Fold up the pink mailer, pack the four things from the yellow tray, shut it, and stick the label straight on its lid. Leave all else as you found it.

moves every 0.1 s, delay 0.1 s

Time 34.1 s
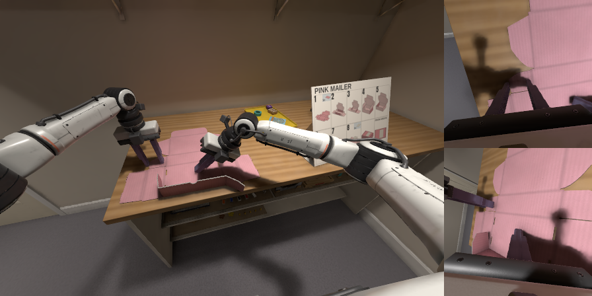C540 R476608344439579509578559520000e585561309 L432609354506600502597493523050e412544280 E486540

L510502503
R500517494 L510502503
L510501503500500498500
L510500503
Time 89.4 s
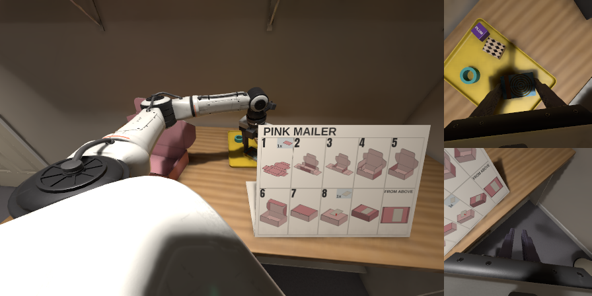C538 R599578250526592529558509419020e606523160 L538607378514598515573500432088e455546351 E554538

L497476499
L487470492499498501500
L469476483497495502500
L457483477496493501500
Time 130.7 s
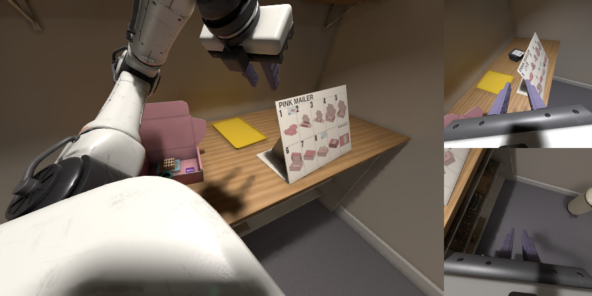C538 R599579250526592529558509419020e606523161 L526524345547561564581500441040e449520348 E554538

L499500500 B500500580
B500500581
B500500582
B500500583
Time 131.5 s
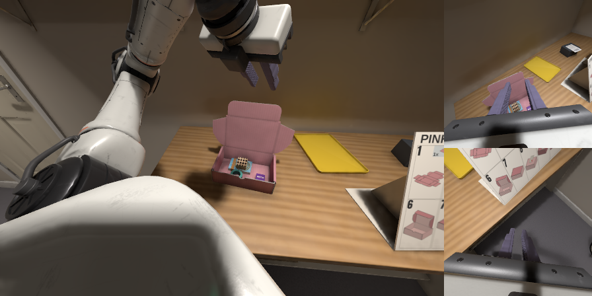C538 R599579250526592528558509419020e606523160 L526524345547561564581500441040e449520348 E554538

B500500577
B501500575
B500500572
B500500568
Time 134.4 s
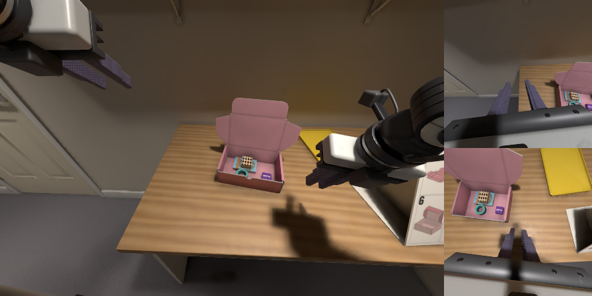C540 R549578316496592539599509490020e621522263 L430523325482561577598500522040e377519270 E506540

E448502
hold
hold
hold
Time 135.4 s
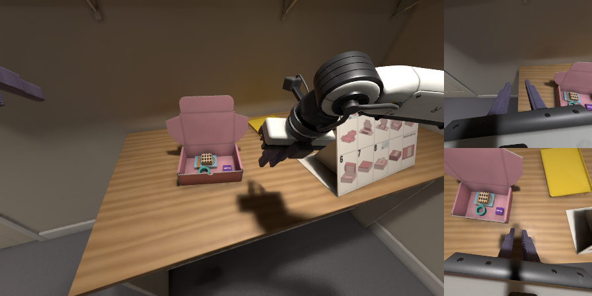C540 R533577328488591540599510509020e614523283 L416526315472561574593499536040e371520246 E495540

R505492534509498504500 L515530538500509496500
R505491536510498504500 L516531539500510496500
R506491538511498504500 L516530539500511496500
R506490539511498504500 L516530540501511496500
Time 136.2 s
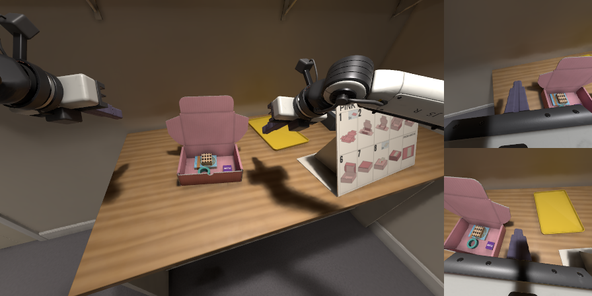C540 R538569361475573563597517520000e619529280 L429552349502563577599488507000e372534254 E495540

R504492530509498503500 L515528537501510496500
R503493526508498503500 L511523529501508496500
R503495520506499502500e500500500 L508516521501506497500
R502496510 L505508512
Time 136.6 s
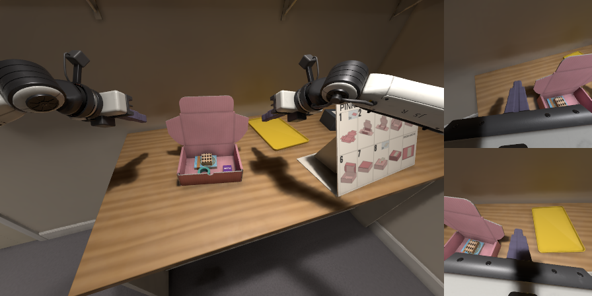C540 R539566373470564571595518525000e619531280 L435563364515563576598483495000e375539259 E495540

R501498503
hold
L499500500500500500500
hold
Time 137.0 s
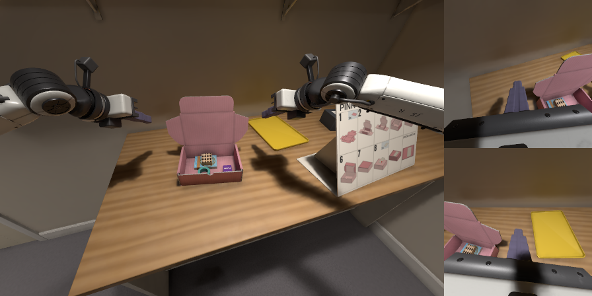C540 R540565375469562572595518525000e619531280 L436564366517562576598482493000e375539260 E495540

R499501501500499501500 L501501502
R492507509500498502500 L508508511500503498500
R485514518500496504500 L515516522500506496500
R479520523500494506500 L518521529500508495500
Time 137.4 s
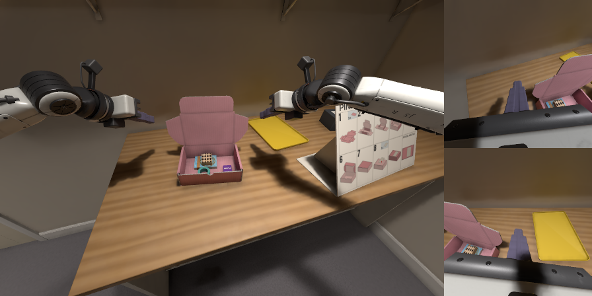C540 R536569379465561571594521528000e616533283 L439568371522562575597479488000e377541263 E495540

R479522525500494506500 L520520531501508494500
R482518521500495505500 L517517526501506495500
R485513515500497504500 L513513519501505496500
R485506504500498502500 L515506508e508502509
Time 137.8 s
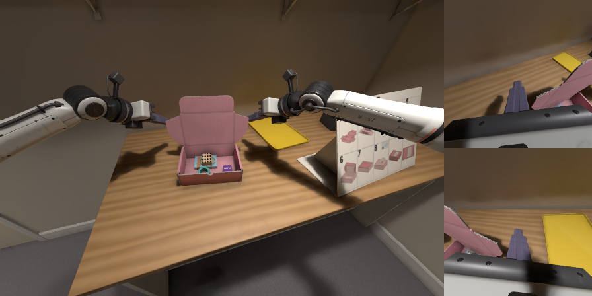C540 R528577388455559567589529535000e610537288 L446576382535559573594472478000e383546270 E495540

R484501495 L516501498e504498505
R490499488 L512499489
R497500484500501500500 L505500484
R499499484500504498500 L503500485500497502500
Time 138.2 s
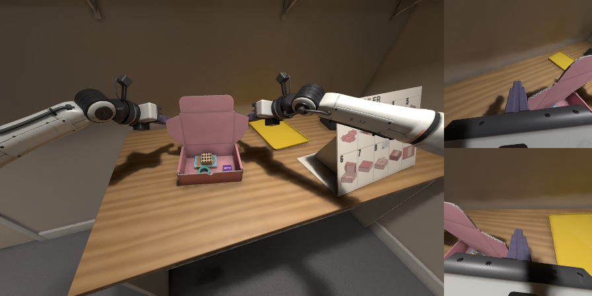C540 R523577384455558567589529535000e610537289 L451576378535559573593472478000e383545269 E495540

R497499485500506494500 L505499487499494506500
R493498483500509491500 L510499484499491509500
R487497479501512490500 L516498482499488510500
R477496479501511492500 L525497483499489509500
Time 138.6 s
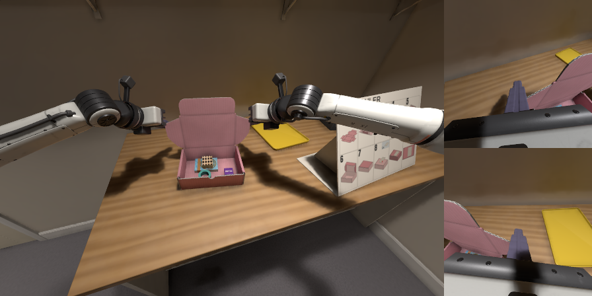C540 R524576377473562573596516521000e608534291 L452575372517563576598483492000e384543272 E495540

R473497483501509493500 L528499488500490508500
R480500491500507494500 L520500495500492505500
R483500495500504497500 L517500498500496503500
R490500499 L511500500
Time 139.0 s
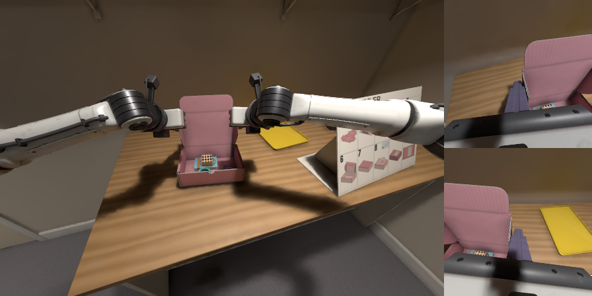C540 R515575372486563576599508511000e596532298 L461575368503564577600492503000e394542280 E495540

hold
hold
R495501488499494506500 L508500488500504494500e490501492
R495501477498490510500 L510501476500507490500e478504482
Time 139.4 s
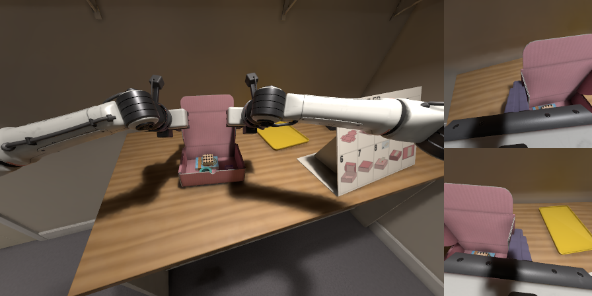C540 R515575370483563576599511513000e598532296 L461575366505564577599490502000e393542279 E495540

R495503471498490509500 L511503470500508491500
R495506470499493507500 L511506471500506493500
R494511470499495504500 L510511471
R494517472498496501500 L510516473498503499500
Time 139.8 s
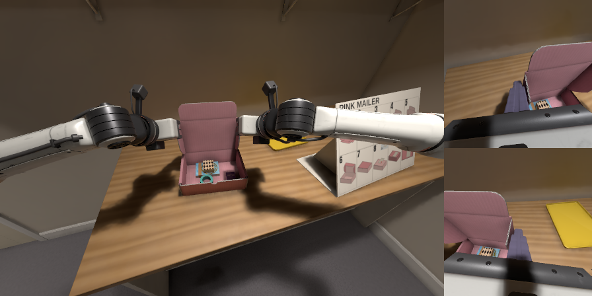C540 R517577359472560575596520521000e608536290 L463576355515561578598481496000e384545272 E495540

R493518479499492495500 L510518480498507504500
R492516487501488490500 L508517488499511510500
R492514494502487488500 L507515494500513513500
R493514495502486487500 L506516495500513514500
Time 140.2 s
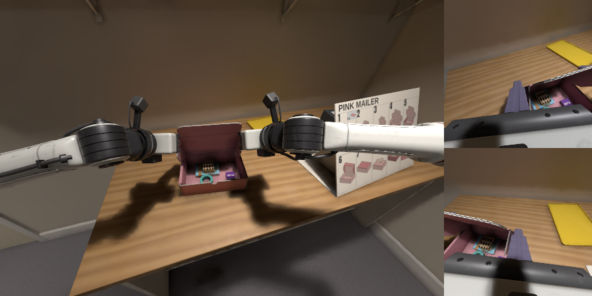C540 R517579354471560575595506532000e610536289 L464578350516560579599494485000e383546270 E495540

R492514494502485486500 L505516495499514514500e501495501
R493514494503485486500e498493501 L504517494499514515500e498492500
R492514493503486486500 L504517493499513515500e500496501
R493515492502486486500 L505514494500513514500e501498501
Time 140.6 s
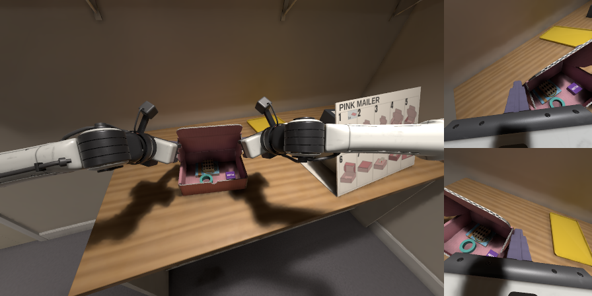C540 R517580354470559575585480549000e610532289 L464580348516560578592520466000e382542270 E495540

R493515491501486485500 L506512495500514514500e501496501
R492514493502486485500 L506511496500514515500e503495503
R492514495502486485500 L505510498501513515500e504495504
R492514496502486486500 L505511498501513515500e504496504
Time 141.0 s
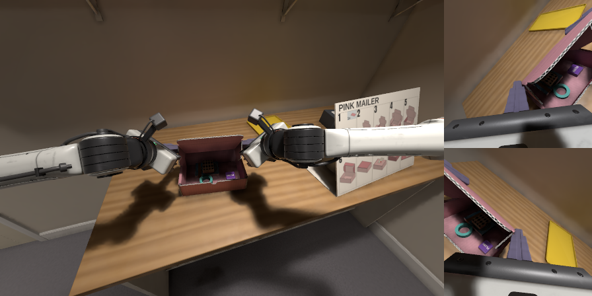C540 R517582352470559575571462559000e610530289 L464582347517560578580538453000e382541269 E495540

R491515496502487486500 L505511499500512514500e504494505
R490515496501488487500 L507512499500511513500
R485515497499491491500 L512513500499508509500
R479517496498494495500 L517515501498505504500
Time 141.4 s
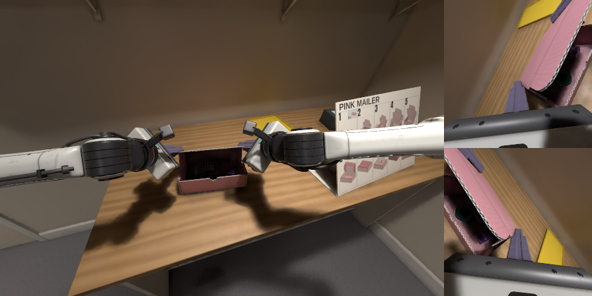C540 R517584352470559575555446564000e609528289 L464584347515561578564554445000e383538271 E495540

R478520495 L519518499
R482517497497498500500 L516516500498503498500
R496505500495501501500 L501505504495498496500
R499494501492502503500 L496495507491494493500
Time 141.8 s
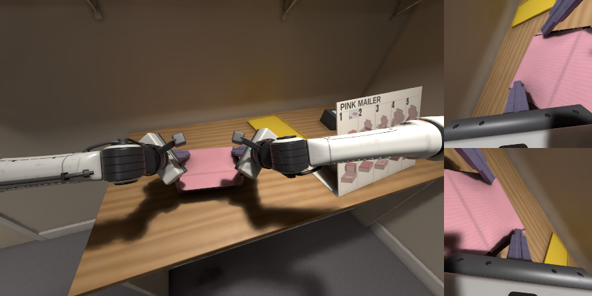C540 R512589351469563572553449568000e604530292 L469589347517564575564550442000e386540273 E495540

R500488504490504504500 L494490510490492491500
R501488505489506504500 L494490509489491490500
R501488505488507505500 L495492509489490490500
R502489505488508507500 L496495508489489491500
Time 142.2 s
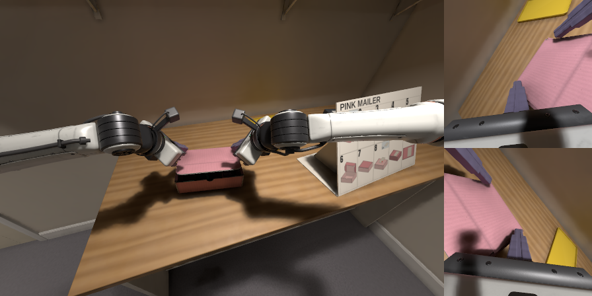C540 R512584352470572563562464570000e604525292 L467585351517573566578530446000e387537274 E495540

R502490505488510508500 L496496508490489492500
R503492504488511507500 L495496508490489492500
R504492502489511507500 L496496508489489491500
R507491500490511508500 L496496508489489491500e506495505
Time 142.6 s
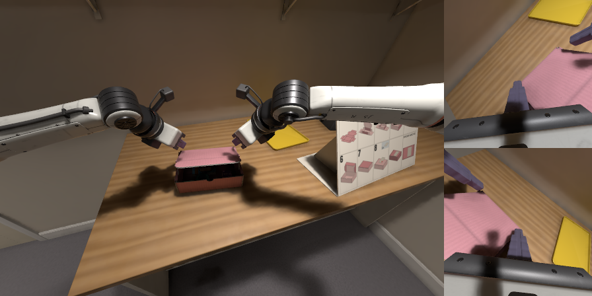C540 R513580354471579554575484564000e603523292 L465583355517581556590510457000e390536277 E495540

R514489498492513508500 L498497509490489491500e509495507
R519485494495514509500 L500499510490489491500
R516482483499514509500 L501501511489490492500
R511479472502514509500 L503503512489490492500
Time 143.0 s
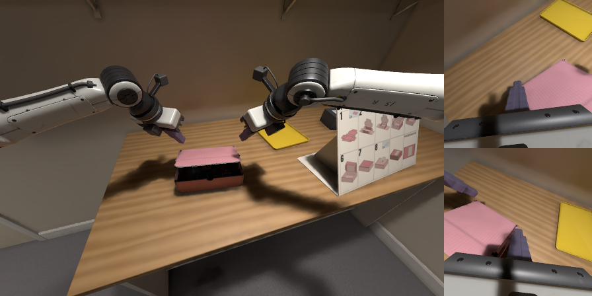C540 R520572350471579554588500547000e609521287 L464582359520587544596492472000e394534280 E495540

R507478467504513509500e518492483 L504505513489489491500
R505478466504513509500e513491486 L505507514489489491500
R498479464504513509500e504489493 L507508516489490491500
R489481463504511508500e492486502 L508508516489490492500
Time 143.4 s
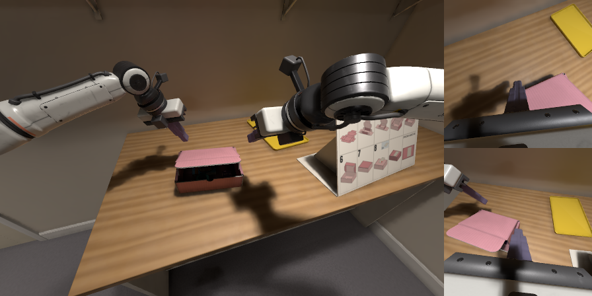C540 R521562332472570566596513527000e614518281 L467586367528591531596473494000e402536286 E495540

R474486467502506504500e474479515 L511510515489491492500
R460492474500502501500e457476525 L517515514488492492500
R453497484e448479527 L526523510488496494500
R453500492e447485524 L532527505490501496500
